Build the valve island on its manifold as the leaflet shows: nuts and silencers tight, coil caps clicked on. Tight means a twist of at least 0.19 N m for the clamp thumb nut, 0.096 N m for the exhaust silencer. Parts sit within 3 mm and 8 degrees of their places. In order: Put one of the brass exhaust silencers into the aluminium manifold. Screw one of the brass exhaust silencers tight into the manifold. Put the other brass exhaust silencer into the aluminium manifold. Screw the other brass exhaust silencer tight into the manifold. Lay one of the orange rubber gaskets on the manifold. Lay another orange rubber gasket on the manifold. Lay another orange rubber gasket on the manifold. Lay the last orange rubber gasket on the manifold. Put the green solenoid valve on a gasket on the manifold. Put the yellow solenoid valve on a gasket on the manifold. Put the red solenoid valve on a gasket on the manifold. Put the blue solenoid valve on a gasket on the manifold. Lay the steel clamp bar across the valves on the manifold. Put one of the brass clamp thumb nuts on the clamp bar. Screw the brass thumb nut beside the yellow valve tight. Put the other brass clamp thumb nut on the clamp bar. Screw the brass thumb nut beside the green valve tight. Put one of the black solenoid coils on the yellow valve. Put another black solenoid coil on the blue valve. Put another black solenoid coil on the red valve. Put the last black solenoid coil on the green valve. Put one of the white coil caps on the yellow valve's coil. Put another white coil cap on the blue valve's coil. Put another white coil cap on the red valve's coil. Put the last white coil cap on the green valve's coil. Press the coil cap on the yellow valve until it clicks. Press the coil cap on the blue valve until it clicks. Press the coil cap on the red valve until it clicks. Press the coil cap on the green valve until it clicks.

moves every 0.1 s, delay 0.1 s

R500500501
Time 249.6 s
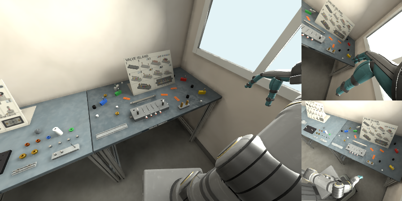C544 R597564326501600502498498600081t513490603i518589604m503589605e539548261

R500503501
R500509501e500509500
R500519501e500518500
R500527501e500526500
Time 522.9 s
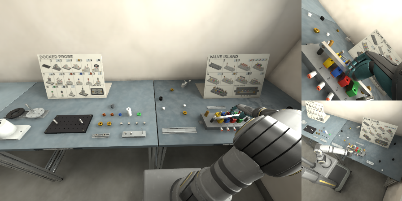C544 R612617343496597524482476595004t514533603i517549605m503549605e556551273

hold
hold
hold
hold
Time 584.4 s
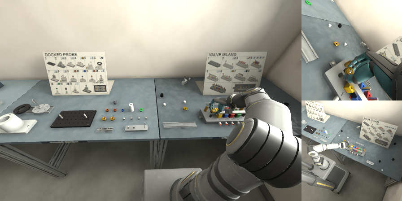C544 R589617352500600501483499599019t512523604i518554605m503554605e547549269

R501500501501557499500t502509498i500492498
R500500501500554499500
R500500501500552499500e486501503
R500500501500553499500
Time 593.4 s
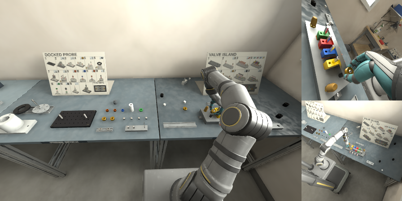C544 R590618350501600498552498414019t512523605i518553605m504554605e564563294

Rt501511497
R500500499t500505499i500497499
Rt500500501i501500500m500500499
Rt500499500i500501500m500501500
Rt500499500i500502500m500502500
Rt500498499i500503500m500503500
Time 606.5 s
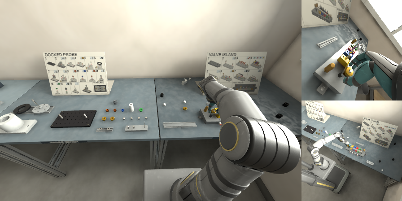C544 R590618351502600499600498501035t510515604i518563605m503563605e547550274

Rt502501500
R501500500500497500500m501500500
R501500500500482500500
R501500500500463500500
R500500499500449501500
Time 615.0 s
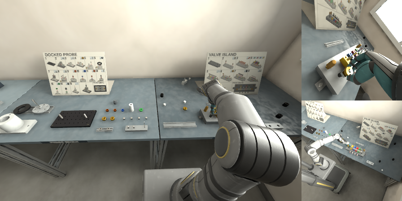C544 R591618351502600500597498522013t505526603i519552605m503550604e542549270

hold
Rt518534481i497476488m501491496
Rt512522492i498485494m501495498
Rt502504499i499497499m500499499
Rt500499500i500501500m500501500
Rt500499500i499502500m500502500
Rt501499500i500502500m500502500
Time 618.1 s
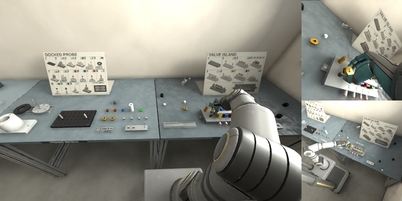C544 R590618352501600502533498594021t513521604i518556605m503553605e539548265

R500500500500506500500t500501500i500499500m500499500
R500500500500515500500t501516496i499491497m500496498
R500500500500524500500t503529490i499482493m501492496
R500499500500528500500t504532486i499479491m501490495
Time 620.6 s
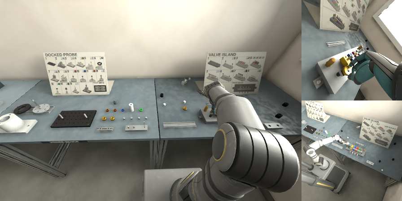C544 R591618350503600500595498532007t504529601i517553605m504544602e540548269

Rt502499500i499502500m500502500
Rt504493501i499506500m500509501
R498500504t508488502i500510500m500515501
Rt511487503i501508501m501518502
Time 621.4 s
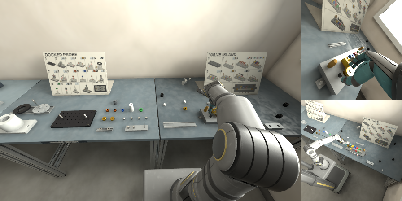C544 R590618351502600500595498532039t515513604i517564606m504565605e540548269

Rm500498500
Rt499501500
hold
Rt500499500i500501500m500501500
R498492502500499500500t500497500i500503500m500503500
R494480504500497500500
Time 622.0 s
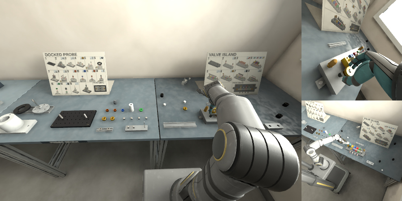C544 R590618351502600500595498532035t513516604i518563605m504563605e540548269

R481473509500493500500
R465475515500487500500
R451482521500482500500
R444488525500479501500
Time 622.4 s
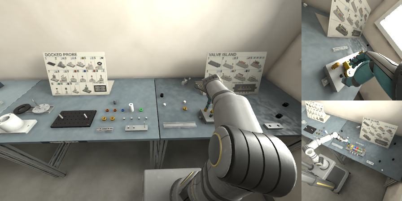C544 R583610354502600500591498541040t513513604i518565605m504565605e538548267

R442494526500478501500
R442499527500478501500
R446504526500479500500
R451507524500481500500
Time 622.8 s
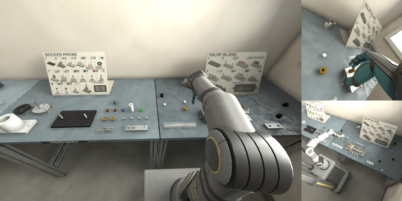C544 R564608363502600501578498562040t513513604i518565605m504565605e536548267

R464508518500486500500
R480505511
hold
hold
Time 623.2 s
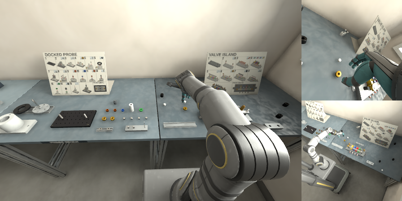C544 R552610369502600501568498574040t513513604i518565605m504565605e539548270

hold
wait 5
B500499500
B500491500
B500478500
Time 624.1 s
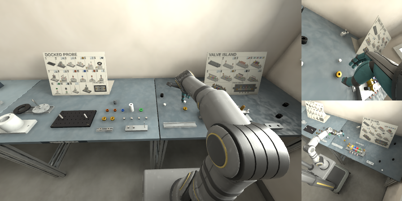C544 R552610369502600501568498574040t513513604i518565605m504565605e539548270

B500463501
R504500500 B500451501
B499442501
B499438501
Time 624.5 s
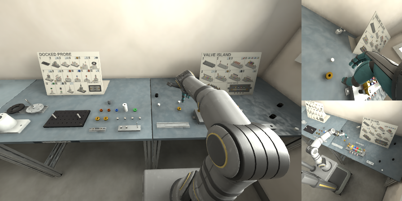C544 R553610369502600501568498574040t513513604i518565605m504565605e539548270

B499438501
B500442500
B500450500
B500462501
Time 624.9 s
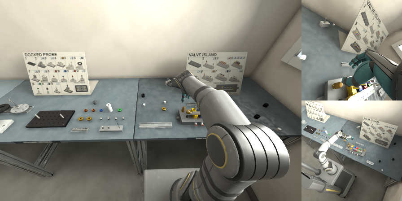C544 R552610369502600501568498574040t513513604i518565605m504565605e538548270

B500476501
hold
hold
hold
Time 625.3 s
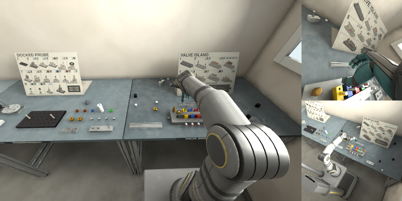C544 R552610369502600501568498574040t513513604i518565605m504565605e538548270

hold
hold
hold
R488500510500492500500
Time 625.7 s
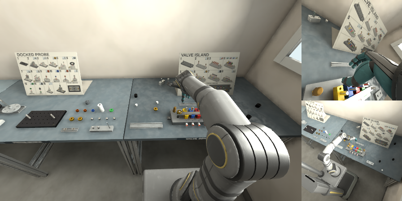C544 R552610369502600501568498574040t513513604i518565605m504565605e538548270

R475500520500483500500
R460502528500476500500
R451504529500473500500
R445508523500475500500
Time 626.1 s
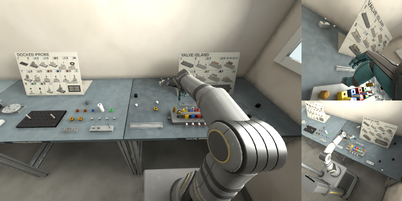C544 R546610374502600501556498583040t513513604i518565605m504565605e541549273

R442511515500477500500
R442515503500482501500
R445519492501487501500
R451521482501492501500
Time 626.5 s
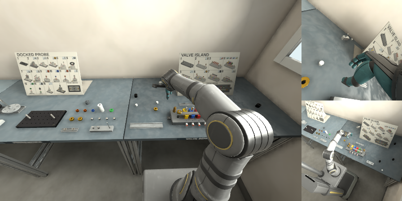C544 R527614380502600501532498595040t513513604i518565605m504565605e543551280

R457521477
R467518478500498500500
R477515481
R488509488
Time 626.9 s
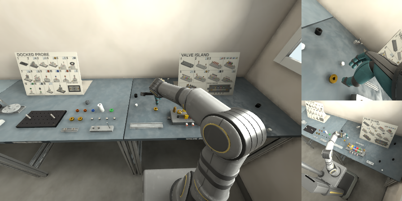C544 R511621374501600502525498597040t513513604i518565605m504565605e540550280

R495504494
hold
hold
hold
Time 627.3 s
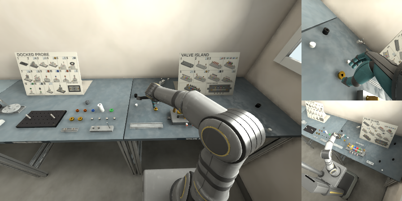C544 R508623371502600502525498597040t513513604i518565605m504565605e539550279

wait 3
R502510501
R504519501
R504523501
R502519500
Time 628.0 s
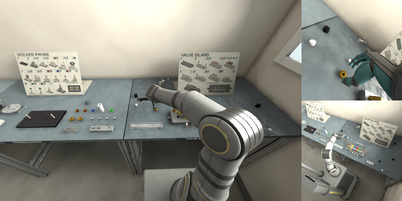C544 R508627371502600502525498597040t513513604i518565605m504565605e539550280

R501516500
R500514500
R501512501
R501509501
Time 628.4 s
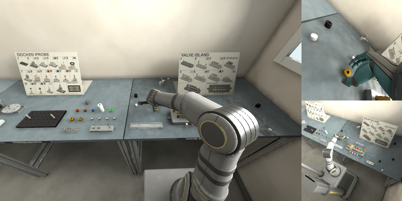C544 R509632371502600502525498597040t513513604i518565605m504565605e540551282

hold
R501502500
hold
Rt500503500i500497500m500498500
Rt500505500i500495500m500495500
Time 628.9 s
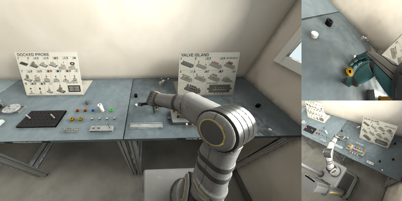C544 R509634371502600502525498597040t513513604i518565605m504565605e540552284

Ri500495500
Rt500504500i500495500m500496500
Rt500504500i500495500m500496500
Ri500494500m500496500
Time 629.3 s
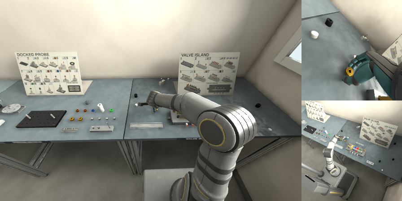C544 R509634371502600502525498597030t513518604i518560605m504561605e540552284

Rt500503500i500494500m500496500
Rt500503500i500494500m500496500
Rt500504500i500499499m500496500
Rt500499500i500500499m500496500
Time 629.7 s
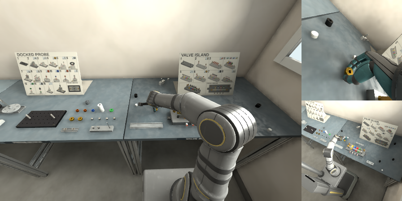C544 R509634371502600502525498597022t513520604i518554606m504556605e540552283

Rm500496500
Rt500503500i500498500m499500500
Rt501509498i500495499m500500499
Rt501511498i500494499m500500499
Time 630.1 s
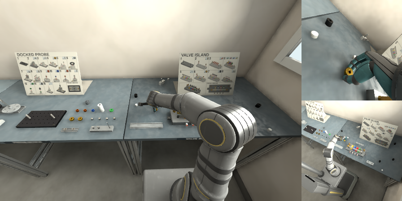C544 R509634371502600502525498597022t513519605i518554605m504553605e540552283

Rt500509498m500499499
Rm500497499
hold
R502497500500499500500
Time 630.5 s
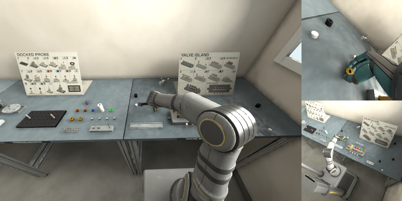C544 R509634371502600502525498597019t512522604i518554605m503554605e540552283

R503491499500498500500
R509483495500494501500
R517476488499488501500
R526472483499483500500
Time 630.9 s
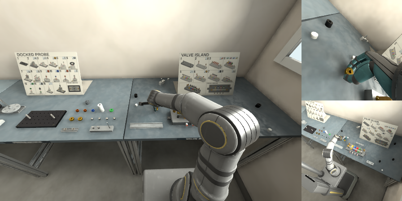C544 R510632371501600502522498597019t512522604i518553605m503554605e540551281

R531471481499480500500
R533470482500478499500t502509498i499493498
R537467482501476500500t502510498m500497499
R542462481501472500500t502511498i499492498
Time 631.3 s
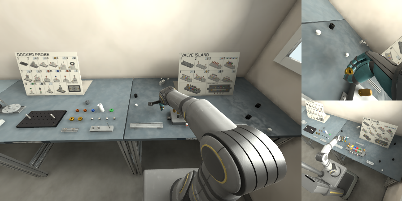C544 R519623364501600501501499600019t512522604i518553605m503554605e534548266

R548462480500467501500
R554467480500463501500
R559477481500460501500t500510497
R564488482500458501500
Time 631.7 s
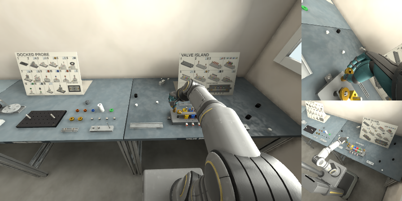C544 R533611358501600502467499594018t513523605i518553605m503554605e533548257

R567495484500456501500
R569500486499455500500
R570502489499455500500
R571503492499455500500
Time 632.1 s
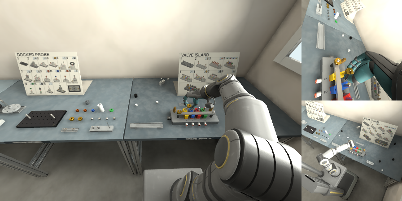C544 R554608352499600503426497568018t512523604i518552605m503554605e541548266

R569504496499457500500
R565505501499460500500e550531551
R554506504498466500500
R542506504498474500500
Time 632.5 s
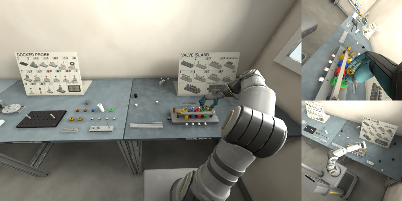C544 R576608349498600503403497524018t512523604i518552605m503554605e555554284

R527505503499483499500
R514503501
Rt501508498i499494498
Rt501507498i499495498
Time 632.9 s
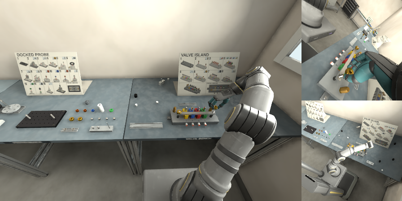C544 R587610350498600501400498500018t512523604i518552605m503554605e565563293

hold
Rt501507499
hold
hold
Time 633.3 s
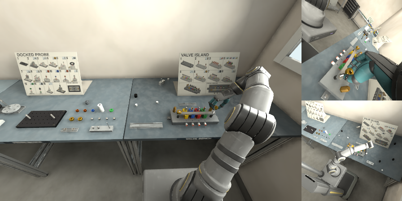C544 R588610350498600501400498499019t513522604i517552605m503554605e565563293

R499499501
hold
hold
hold
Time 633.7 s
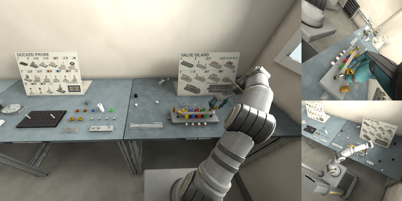C544 R587610350498600501400498499019t513522605i517552605m503554605e565563293

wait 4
R501501499
R501503497t500508498i500496499m501498500
R501503497
R501503498
